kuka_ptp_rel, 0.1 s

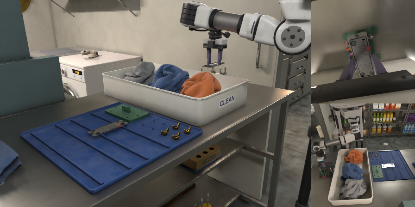R joints 11 100 95 86 80 86 13, 574 -464 140, 1 0 -100, -94 34 0, 49. Torso joints 661. Base. Camera 288 906 403, 39 -86 -33, -91 -40 -3

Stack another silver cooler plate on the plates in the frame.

PTP_REL {A1 -0.02, A2 -0.06, A3 0.06, A4 -0.01, A5 0.05, A6 -0.06, A7 0.04}
GRIP(37.9)
